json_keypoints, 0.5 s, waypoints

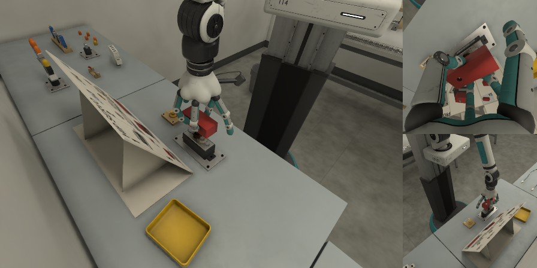R 519 -89 951, 0 0 -100, 98 -19 0, 45, tips 0 -28 146, 90 -29 145, 18 26 146, -18 26 146, -90 -29 145. Base. Camera 862 157 1334, -57 -39 -73, -59 81 3
{"arm": {"points": [519.6, -89.1, 1070.5, 487.6, -83.1, 950.6, 551.1, -95.4, 950.5], "thumb": [0.0, -27.6, 145.9], "index": [89.9, -29.2, 144.7], "middle": [18.1, 26.0, 145.8], "ring": [-18.1, 26.0, 146.3], "little": [-89.9, -29.2, 144.7]}, "base": [0.0, 0.0, 0.000]}

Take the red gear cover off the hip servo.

{"arm": {"points": [515.1, -47.8, 1072.8, 490.8, -42.9, 952.8, 539.8, -52.0, 952.8], "thumb": [0.0, -2.8, 132.1], "index": [89.6, -29.1, 144.8], "middle": [7.1, 5.2, 134.8], "ring": [-8.1, 3.0, 135.3], "little": [-89.6, -29.1, 144.9]}, "base": [0.1, 0.0, 0.000]}
